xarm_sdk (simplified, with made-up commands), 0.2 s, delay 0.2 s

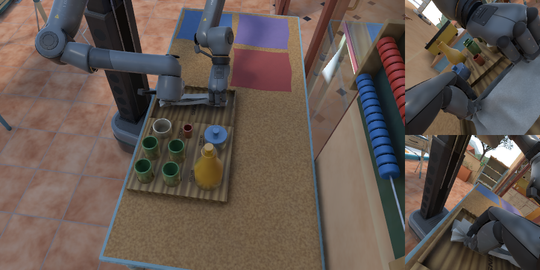R 352 -329 53, -12 5 -99, -24 97 8, 0, tips 22 37 124, 24 53 123, 6 51 120, -13 40 66. L 507 -270 57, 10 -1 -99, -26 97 -3, 0, tips 23 -38 124, 24 -54 123, 6 -49 120, -13 -41 67. Base. Camera 736 -952 836, -22 54 -81, 92 39 0
right.set_servo_cartesian([352.1, -328.8, 52.7, 175.3, -5.9, -165.3])
right.set_gripper_position(0)
right.move_thumb(21.6, 36.7, 124.1)
right.move_index(24.1, 53.4, 123.0)
right.move_middle(5.6, 50.8, 120.3)
right.move_ring(-13.1, 40.3, 66.4)
left.set_servo_cartesian([507.3, -269.7, 57.4, -178.2, 5.5, -165.0])
left.set_gripper_position(0)
left.move_thumb(22.7, -37.8, 124.0)
left.move_index(24.2, -54.4, 122.9)
left.move_middle(5.6, -49.5, 119.6)
left.move_ring(-13.1, -40.5, 66.6)
base.move(0.0, 0.0, 0.0)

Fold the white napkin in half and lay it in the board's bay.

right.set_servo_cartesian([358.3, -337.8, 36.9, 175.0, -4.2, -165.5])
right.move_thumb(23.1, 43.8, 122.4)
right.move_index(23.2, 49.0, 121.1)
right.move_middle(5.6, 50.1, 119.9)
right.move_ring(-13.3, 41.0, 66.2)
left.set_servo_cartesian([514.6, -277.8, 44.5, -178.1, 3.9, -165.0])
left.move_thumb(22.6, -43.1, 122.5)
left.move_index(24.2, -48.8, 120.8)
left.move_middle(5.6, -49.3, 119.5)
left.move_ring(-13.5, -40.5, 66.7)
